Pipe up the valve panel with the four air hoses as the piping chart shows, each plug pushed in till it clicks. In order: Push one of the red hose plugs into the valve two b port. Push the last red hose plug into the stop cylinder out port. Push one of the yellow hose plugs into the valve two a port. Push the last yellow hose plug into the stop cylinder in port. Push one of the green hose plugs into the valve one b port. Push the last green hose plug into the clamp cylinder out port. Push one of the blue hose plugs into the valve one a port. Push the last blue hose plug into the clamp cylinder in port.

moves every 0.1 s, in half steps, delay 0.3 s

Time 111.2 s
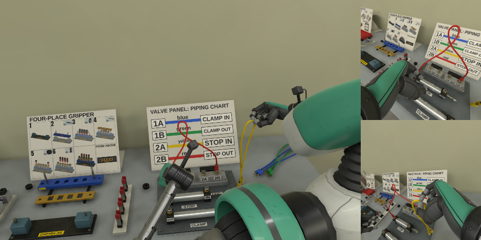C527 R558621475417556494483487598000t518538606i519554609m507545563r490543556l478542551e679621424 L496657447539577551580500439011t515472624i515435625m507456574r490460566l479461559e462645333

R486516504491518501500 L605526515500478500500e582550576
R490518503493514502500 L607526513500478500500e584538575
R492520504496512501500 L607526515500480500500
R495524502496508501500 L597530518499482502500
R497524501e498504499 L581532521499484502500
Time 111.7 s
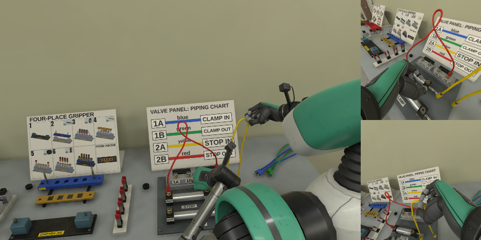C527 R553621478415553506505497600000t518538606i519554609m507545563r490543556l478542551e670625429 L521665453528576558590500456011t515472624i515435625m507456574r490460566l479461559e481664354

R500524500 L558532522500490500500e552506534
R501520498 L537530521500494500500e525496525
R499516497 L517522518e507494515
R498508499 L506514513e502496507
L500508506
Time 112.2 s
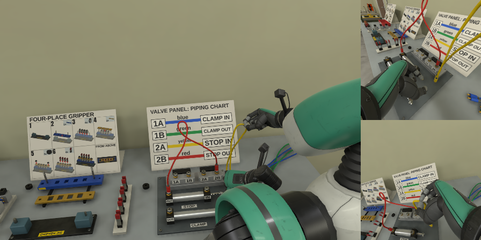C527 R552627479415553510511500599000t518538606i519554609m507545563r490543556l478542551e669628429 L544673458518577562596500471011t515472624i515435625m507456574r490460566l479461559e502670368

hold
hold
hold
hold
hold
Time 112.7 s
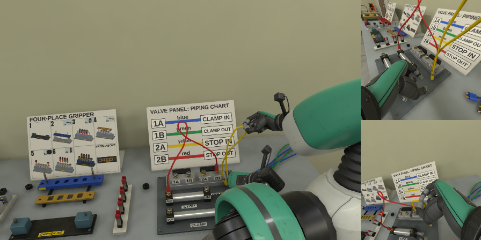C527 R552629479416553509511500599000t518538606i519554609m507545563r490543556l478542551e669628429 L546677461518577562596500472011t515472624i515435625m507456574r490460566l479461559e503669370

hold
hold
hold
hold
hold
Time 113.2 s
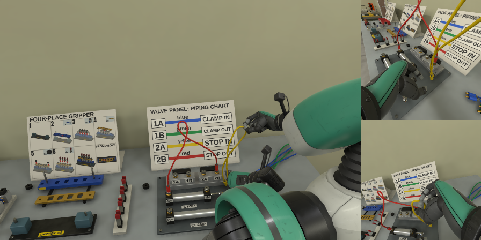C527 R552629479416553509511500599000t518538606i519554609m507545563r490543556l478542551e669628429 L546677461518577562596500472011t515472624i515435625m507456574r490460566l479461559e503669370

hold
R502498501501500498500
R502494501499500496500
R503490499499498491500
R503486497500496487500
